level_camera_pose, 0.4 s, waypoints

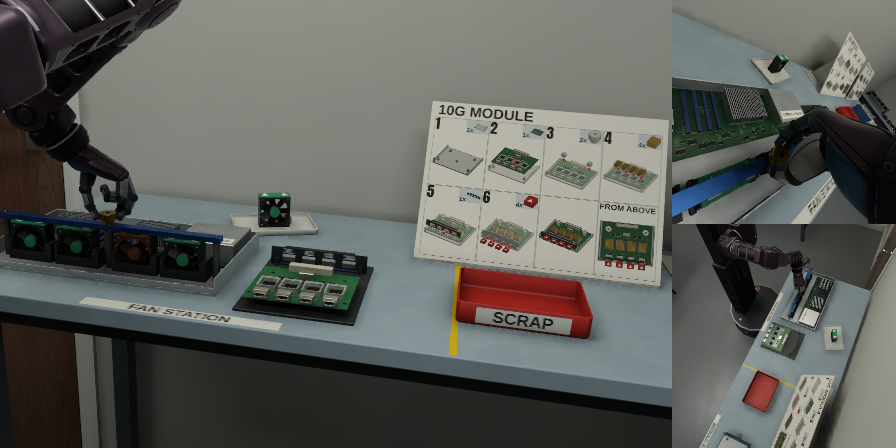R -346 351 1067, -1 100 0, 90 0 43, 22, tips 13 22 104, 20 56 105, 5 57 106, -8 34 55, -18 33 50. Base. Camera 447, 2 31 95, 100 -5 0
R413588517499600500590500543022t500500500i500500500m500500500r500500500l500500500 B500500500

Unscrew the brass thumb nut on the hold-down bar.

R413588517500600500576500565004t502523492i498490496m499488495r500500497l501501497
